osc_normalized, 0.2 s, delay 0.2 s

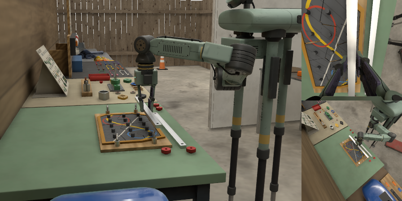R 619 119 91, -1 0 -100, -100 -1 1, 22. Base. Camera 864 1446 428, -19 -96 -22, -98 19 0

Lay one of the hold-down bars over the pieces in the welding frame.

[0.004, -0.001, -0.013, 0.000, 0.000, 0.000, 1.00, 0.000, 0.000, 0.000]
